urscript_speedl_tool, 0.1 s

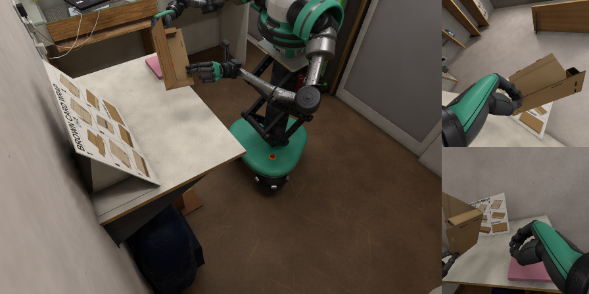R -234 603 1089, 16 52 -84, -91 -24 -32, 0, tips 16 42 122, 23 55 124, 6 55 124, -10 41 63, -21 39 57. L -117 621 889, -96 -2 -26, -22 60 77, 0, tips 17 -42 124, 27 -51 125, 9 -53 124, -10 -43 56, -22 -42 50. Base. Camera 1694, 0 77 64, 100 1 0

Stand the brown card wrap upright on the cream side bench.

speedl(in_tool([-0.037, -0.005, -0.037, -0.24, -0.36, -0.42]), a=5) # right
rq_move(255) # right
set_thumb([-0.005, -0.050, 0.021]) # right
set_index([0.006, 0.012, 0.007]) # right
set_middle([0.002, 0.018, 0.011]) # right
set_ring([0.000, -0.001, 0.011]) # right
set_little([-0.001, -0.006, 0.016]) # right
speedl(in_tool([-0.042, 0.049, -0.049, 0.25, -0.18, 1.06]), a=5) # left
rq_move(255) # left
set_thumb([0.000, 0.000, 0.000]) # left
set_index([0.000, 0.000, 0.000]) # left
set_middle([0.000, 0.000, 0.000]) # left
set_ring([0.000, 0.000, 0.000]) # left
set_little([0.000, 0.000, 0.000]) # left
set_base([0.000, 0.000, 0.00])
